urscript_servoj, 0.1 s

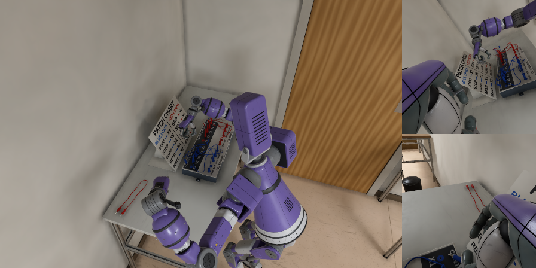R joints 98 28 -52 65 105 -92 -23, 543 -83 217, -43 18 -88, 39 92 0, 10, tips 17 29 107, 18 65 107, 6 43 75, -10 41 66. L joints 131 103 -59 105 137 -93 -30, 291 379 419, 16 -22 -96, -58 77 -27, 11, tips 17 -29 107, 18 -65 108, 7 -44 74, -10 -40 66. Torso joints 441. Base. Camera -262 854 1466, 43 -56 -70, -80 -60 -1
servoj([1.7130, 0.4962, -0.9130, 1.1288, 1.8391, -1.5978, -0.3989]) # right
rq_move(228) # right
set_thumb([0.017, 0.029, 0.107]) # right
set_index([0.018, 0.065, 0.107]) # right
set_middle([0.006, 0.043, 0.075]) # right
set_ring([-0.010, 0.041, 0.066]) # right
servoj([2.2896, 1.8007, -1.0278, 1.8391, 2.3849, -1.6314, -0.5296]) # left
rq_move(227) # left
set_thumb([0.017, -0.029, 0.107]) # left
set_index([0.018, -0.065, 0.108]) # left
set_middle([0.007, -0.044, 0.074]) # left
set_ring([-0.010, -0.040, 0.066]) # left
set_torso([0.441])
set_base([0.000, 0.000, 0.0000])

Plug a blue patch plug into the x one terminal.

servoj([1.6726, 0.3814, -0.9402, 0.9569, 1.7734, -1.5322, -0.5207]) # right
rq_move(227) # right
set_middle([0.005, 0.043, 0.074]) # right
set_ring([-0.010, 0.041, 0.065]) # right
servoj([2.2899, 1.8011, -1.0279, 1.8392, 2.3857, -1.6313, -0.5296]) # left
rq_move(226) # left
set_thumb([0.017, -0.029, 0.106]) # left
set_index([0.018, -0.065, 0.107]) # left
set_base([0.000, 0.000, -0.0001])
